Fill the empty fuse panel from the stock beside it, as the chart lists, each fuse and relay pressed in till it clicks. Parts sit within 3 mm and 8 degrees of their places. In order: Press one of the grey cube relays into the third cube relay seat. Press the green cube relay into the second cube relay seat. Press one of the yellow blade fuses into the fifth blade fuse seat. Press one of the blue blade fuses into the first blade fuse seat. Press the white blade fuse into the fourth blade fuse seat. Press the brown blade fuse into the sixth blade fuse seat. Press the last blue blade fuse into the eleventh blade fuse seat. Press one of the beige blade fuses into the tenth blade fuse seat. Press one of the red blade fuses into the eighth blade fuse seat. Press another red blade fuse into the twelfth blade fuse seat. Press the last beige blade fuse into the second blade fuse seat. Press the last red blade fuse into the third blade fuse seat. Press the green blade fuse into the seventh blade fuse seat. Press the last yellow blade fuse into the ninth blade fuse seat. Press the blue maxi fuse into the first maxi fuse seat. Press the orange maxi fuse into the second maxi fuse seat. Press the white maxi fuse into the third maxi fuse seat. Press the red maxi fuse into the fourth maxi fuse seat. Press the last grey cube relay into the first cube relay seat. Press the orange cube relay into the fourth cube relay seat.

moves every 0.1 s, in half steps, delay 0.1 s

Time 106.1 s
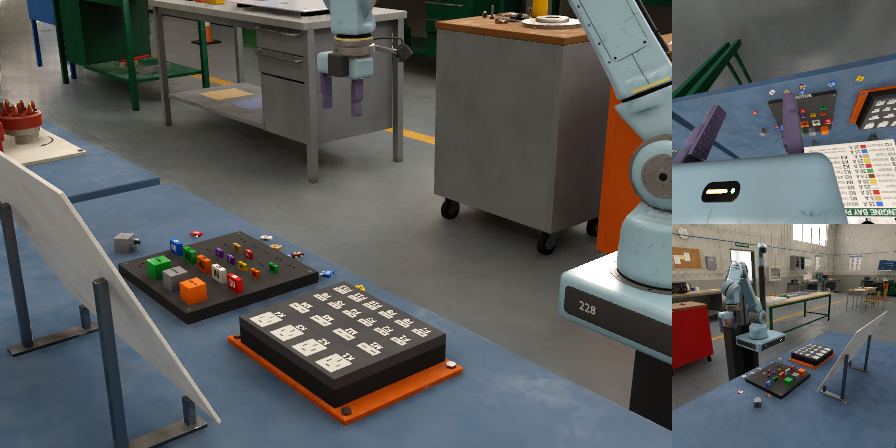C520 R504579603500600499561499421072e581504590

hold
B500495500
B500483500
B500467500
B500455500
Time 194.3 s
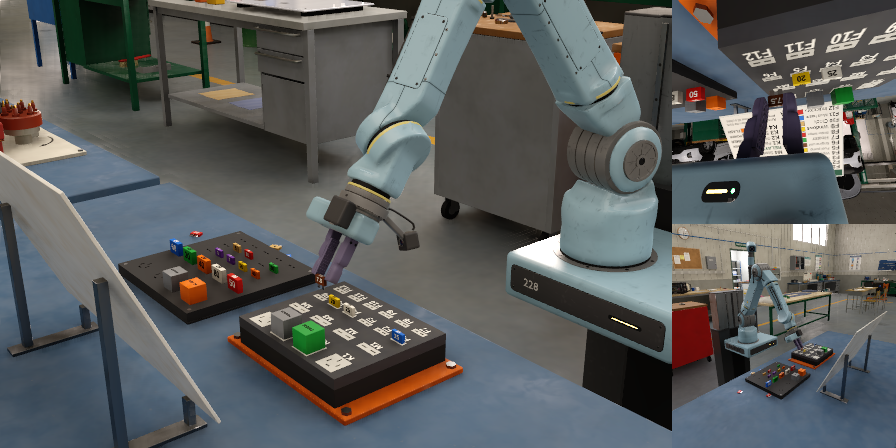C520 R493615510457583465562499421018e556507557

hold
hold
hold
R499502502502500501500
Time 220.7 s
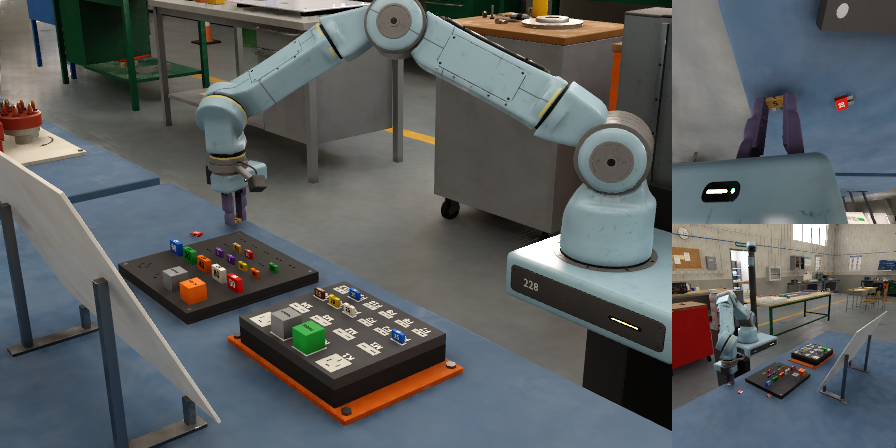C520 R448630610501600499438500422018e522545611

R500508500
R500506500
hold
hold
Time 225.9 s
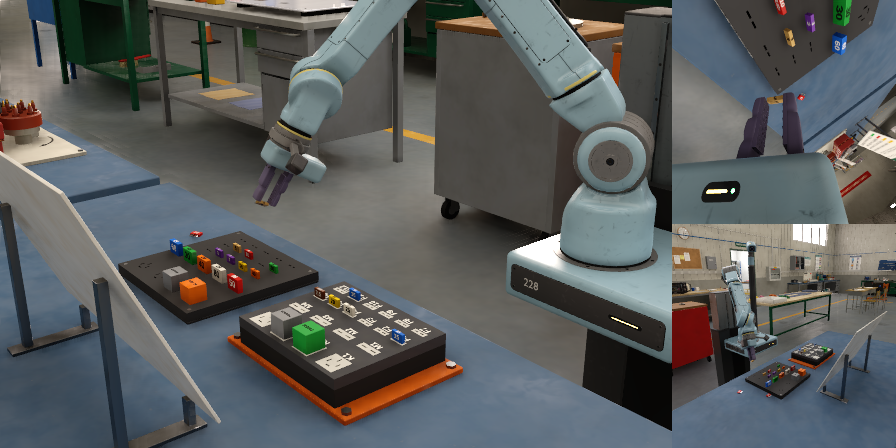C520 R467607578451585481421448467018e551509605

R549482405443532497500
R552484403443532492500
R555486400444534491500
R554490397444536491500e497504505
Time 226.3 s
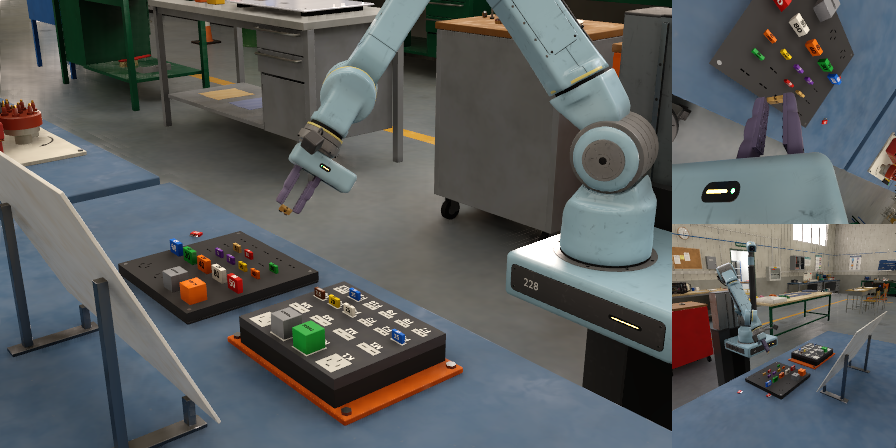C520 R480603554447573458416448516018e555509610

R553494394448536488500e487508491
R558496390449536487500e476512482
R560500387450538485500e463516469
R560508387453538484500e450524456
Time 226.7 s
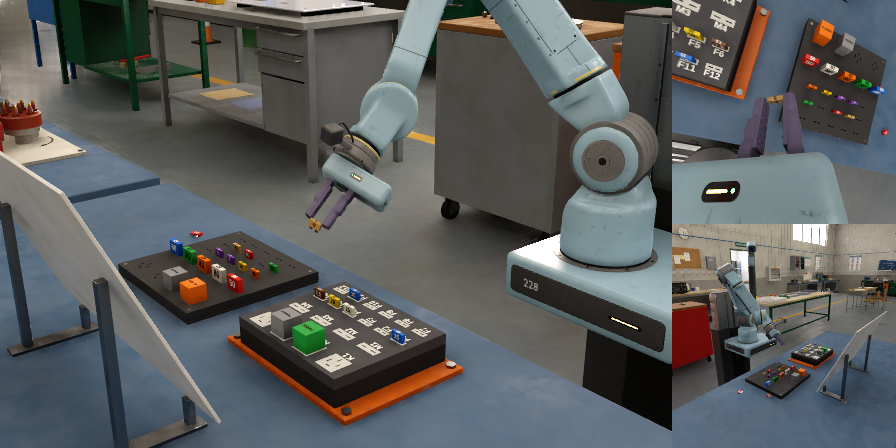C520 R491602534441562449421467551018e550511605

R556518393460534484500e439532442
R551526405466530486500e433540434
R542534423473524490500e434548436
R528538449483516494500e445548448
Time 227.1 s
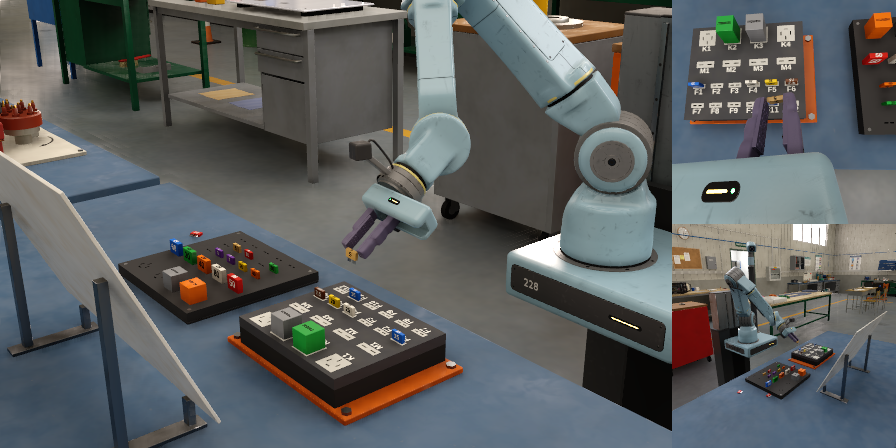C520 R503606512435555448434494575018e536519592

R517534473490508496500
R506526487
R502516497
R500506500
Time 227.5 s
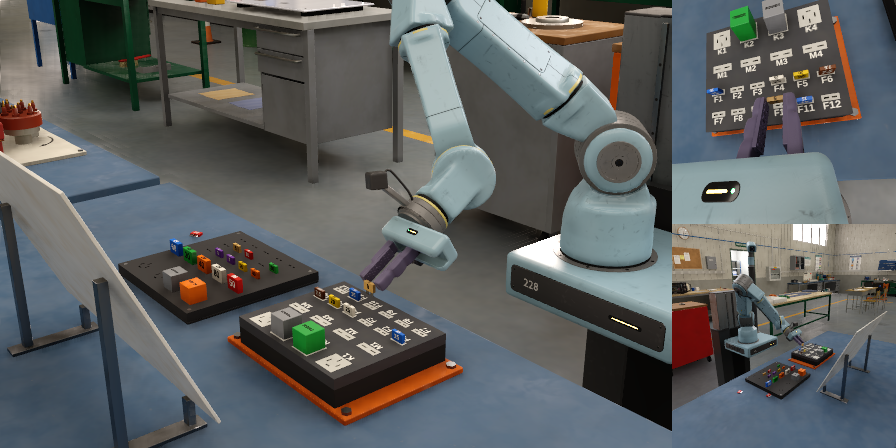C520 R506613506433554448439500579018e530526587

R500502500
hold
hold
hold
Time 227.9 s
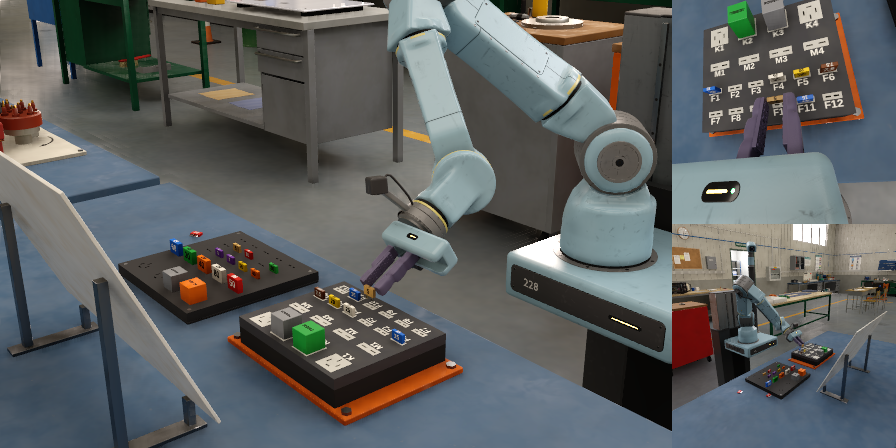C520 R506614506433554448438500579018e530526587

R500502500
R500506500
R500508500
R500508500500502500500
R500508500
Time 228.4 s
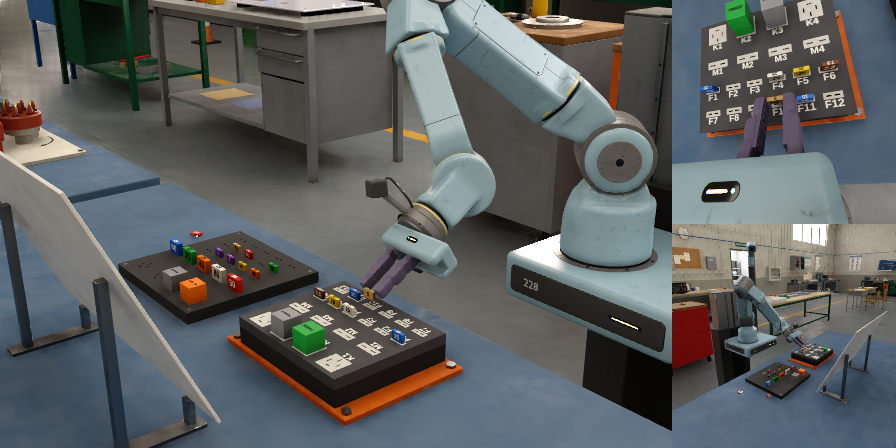C520 R506615506433554449439500579018e529527586

R500508500
R500510500
R500514500
hold
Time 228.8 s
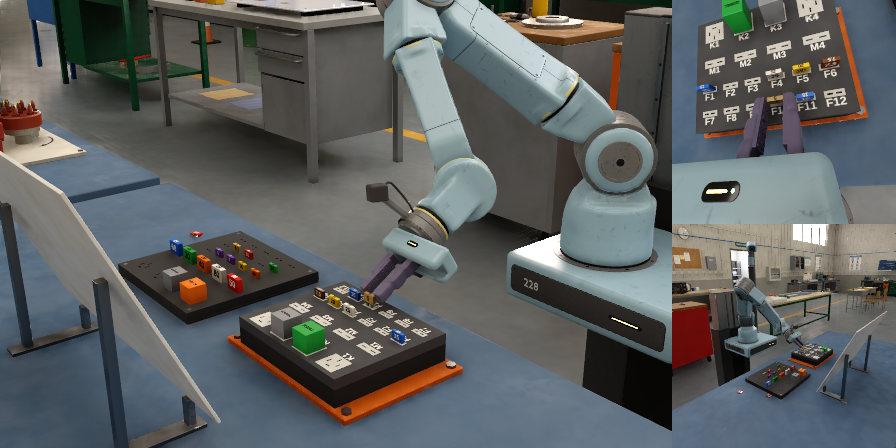C520 R506616506433553448439500579018e527529586

R500510500
hold
hold
R500512500
R500514500
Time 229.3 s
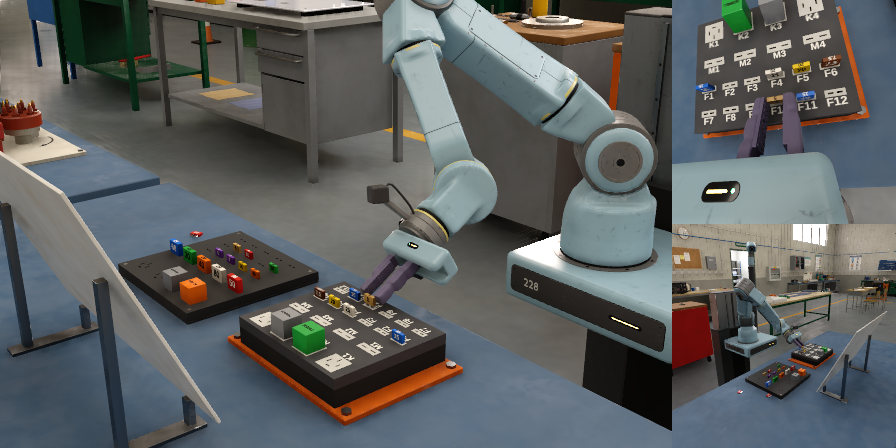C520 R506617506432552448439500579018e527530586

R498516499502500497500
R498516499
hold
hold
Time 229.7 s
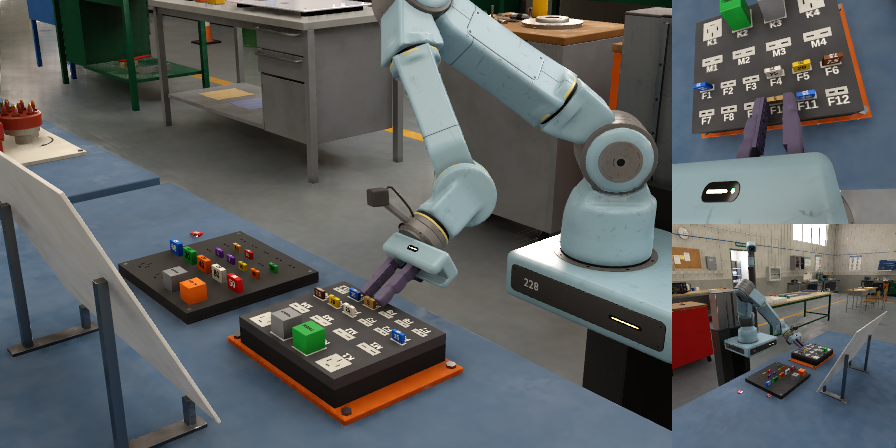C520 R506618506433552448439501579018e526531586

R500506500
R500502500
R500500500
hold
